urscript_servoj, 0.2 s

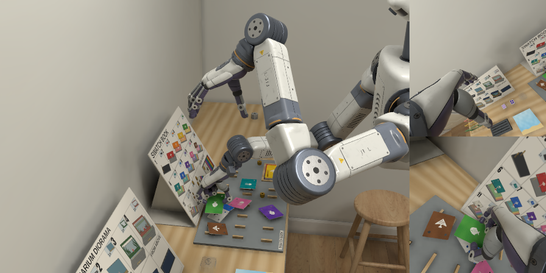R joints 28 13 -36 81 10 -71 33, 598 -112 60, -12 0 -99, 99 2 -12, 34, tips 15 13 111, 16 79 112, 6 45 63, -10 43 56, -22 42 51. L joints 81 45 -36 111 65 -115 46, 519 248 548, 0 0 -100, -100 0 0, 96, tips 15 12 123, 21 -106 124, 4 -106 125, -13 -107 122, -28 -104 102. Torso joints 832. Base. Camera 329 1364 1015, 18 -89 -42, -98 -19 -2
servoj([0.4873, 0.2273, -0.6229, 1.4068, 0.1781, -1.2381, 0.5679]) # right
rq_move(165) # right
set_thumb([0.015, 0.013, 0.111]) # right
set_index([0.016, 0.079, 0.112]) # right
set_middle([0.006, 0.045, 0.063]) # right
set_ring([-0.010, 0.043, 0.056]) # right
set_little([-0.022, 0.042, 0.051]) # right
servoj([1.4127, 0.7926, -0.6317, 1.9443, 1.1407, -2.0081, 0.7943]) # left
rq_move(0) # left
set_thumb([0.015, 0.012, 0.123]) # left
set_index([0.021, -0.106, 0.124]) # left
set_middle([0.004, -0.106, 0.125]) # left
set_ring([-0.013, -0.107, 0.122]) # left
set_little([-0.028, -0.104, 0.102]) # left
set_torso([0.832])
set_base([0.000, 0.000, 0.0000])

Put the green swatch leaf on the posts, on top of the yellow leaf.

servoj([0.4764, 0.3171, -0.6216, 1.4817, 0.3227, -1.2062, 0.3965]) # right
rq_move(206) # right
set_thumb([0.015, 0.020, 0.110]) # right
set_index([0.016, 0.073, 0.111]) # right
set_middle([0.006, 0.044, 0.063]) # right
set_ring([-0.010, 0.042, 0.056]) # right
set_little([-0.021, 0.041, 0.051]) # right
servoj([1.4143, 0.7903, -0.6329, 1.9449, 1.1402, -2.0099, 0.7963]) # left
